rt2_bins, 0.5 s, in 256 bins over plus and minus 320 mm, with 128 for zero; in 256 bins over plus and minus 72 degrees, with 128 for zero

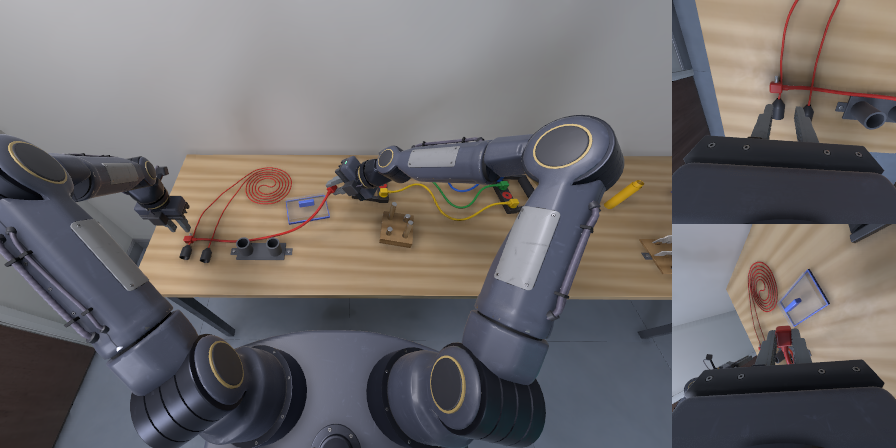R 566 14 177, 30 64 -71, -30 -64 -71, 21. L 473 462 102, 0 0 -100, 0 -100 0, 30. Base. Camera 44 2 786, 55 1 -84, 1 -100 0

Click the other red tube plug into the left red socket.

0 129 125 128 128 128 128 255 132 127 128 128 128 128 184 128 128 128
